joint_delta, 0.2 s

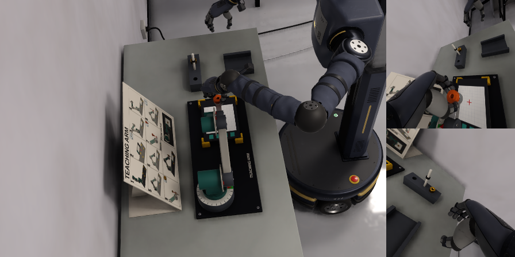R joints 79 67 -85 130 -131 73 -112, 477 -237 131, 0 1 -100, 100 1 0, 52, tips 15 13 124, 21 80 126, 4 80 125, -12 81 122, -28 82 109. L joints 110 56 -114 109 102 -44 -6, 523 176 172, 0 1 -100, -58 81 1, 26, tips 16 -26 124, 24 -68 125, 6 -67 125, -9 -41 57, -21 -40 52. Torso joints 679. Base. Camera 521 1337 1625, 6 -58 -81, -99 6 -12

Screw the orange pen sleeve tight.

R498500499499498498500499t501499500i500499500m500499500r500500500l500500500 L428485581417654414200485t499483495i499511497m500509497r499499499l500500500 T501
